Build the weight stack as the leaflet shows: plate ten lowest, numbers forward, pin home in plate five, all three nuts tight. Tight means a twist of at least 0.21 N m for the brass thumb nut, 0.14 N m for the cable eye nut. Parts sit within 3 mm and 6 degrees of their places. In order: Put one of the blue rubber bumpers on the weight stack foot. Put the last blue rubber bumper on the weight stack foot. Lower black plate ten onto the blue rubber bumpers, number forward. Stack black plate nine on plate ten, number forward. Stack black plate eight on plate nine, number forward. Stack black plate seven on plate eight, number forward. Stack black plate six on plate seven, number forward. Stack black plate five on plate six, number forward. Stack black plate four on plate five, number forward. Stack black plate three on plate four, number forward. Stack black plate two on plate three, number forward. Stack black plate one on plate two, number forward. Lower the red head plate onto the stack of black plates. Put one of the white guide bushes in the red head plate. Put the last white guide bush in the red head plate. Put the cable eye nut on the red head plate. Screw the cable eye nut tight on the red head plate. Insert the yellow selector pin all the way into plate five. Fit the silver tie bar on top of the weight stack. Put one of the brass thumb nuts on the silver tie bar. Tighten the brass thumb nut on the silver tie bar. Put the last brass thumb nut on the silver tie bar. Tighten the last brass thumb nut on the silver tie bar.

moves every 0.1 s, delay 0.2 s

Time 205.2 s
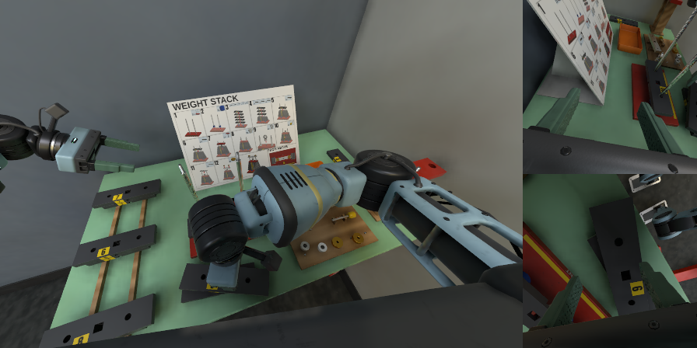C549 R484612280500600500493500400074e554566306 L416582336584549524527501404074e362554248 E493549

R539479531 L535514460500507501500
R539478530 L536515460500507501500
R539478531 L536514460500507501500
R538478531 L536514460500508501500e497499492
R537478530 L537513460499508501500
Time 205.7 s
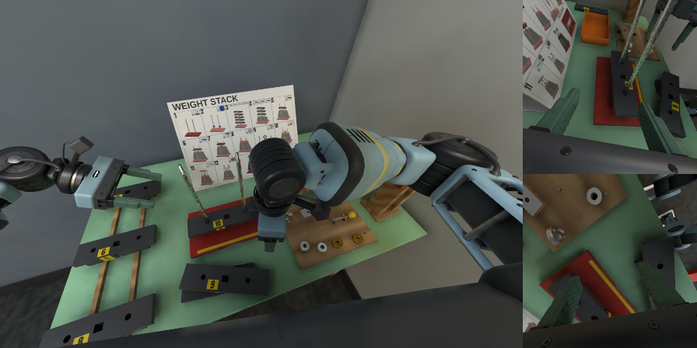C549 R505600297500600500493500400074e579556306 L435590314585551513515500401074e358555237 E493549

R535478530 L537513461499507501500
R533480528 L536513460500507500500
R527484522 L535514459500507500500
R520489515 L534515459500506501500
R511494508e508493496 L533517461500505501500
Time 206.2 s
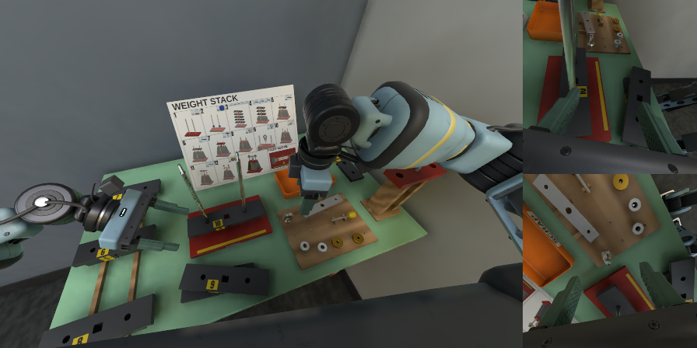C549 R523589311500600500493500400074e598549301 L453596294585552502503500400074e357556234 E493549

L530517466500504500500
L521518476500503500500
L511517487500502500500
L505511494
hold
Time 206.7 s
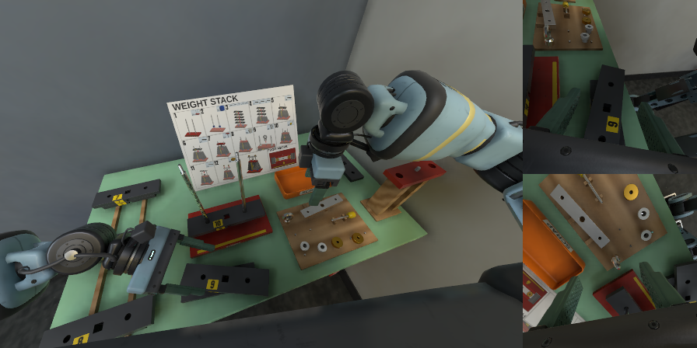C549 R528586315500600500493500400074e602547299 L470606275585553495494500400074e359562237 E493549

hold
hold
L503512501e503503506
L506524501
L507527501
L507525500
